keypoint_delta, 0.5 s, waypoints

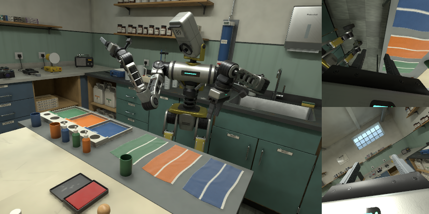R -308 34 1271, -62 -35 70, 62 33 71, 94. L 252 294 837, -13 98 12, -69 0 -72, 52. Base. Camera 466, 2 31 95, 100 -7 0

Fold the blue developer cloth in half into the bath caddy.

R530489467535435432501401456
